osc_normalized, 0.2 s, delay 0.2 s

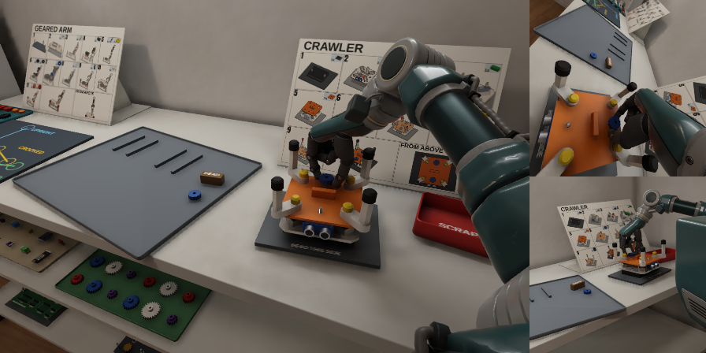R 594 18 80, 0 0 -100, 3 100 0, 13, tips 14 26 125, 15 65 126, 6 44 74, -10 41 66, -21 39 60. Camera 171 -230 377, 62 59 -53, 68 -73 -1

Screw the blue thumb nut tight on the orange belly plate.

[-0.004, -0.002, 0.000, -0.004, 0.004, -0.570, 1.00, 0.007, 0.038, -0.015, 0.008, -0.046, -0.014, 0.001, 0.005, -0.016, 0.000, 0.000, -0.006, 0.003, -0.001, -0.014]
